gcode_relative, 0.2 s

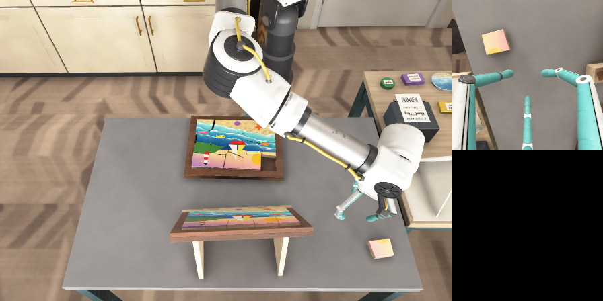R 612 -209 883, -1 1 -100, -92 -38 1, 64, tips 0 -38 199, 33 19 199, -33 19 199. Base. Camera 766 -687 1734, -48 29 -83, 53 85 -2

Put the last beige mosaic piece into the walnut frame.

G91 G1 X41.0 Y2.9 Z-2.9 A0.0 B0.1 C-6.7 S63.8
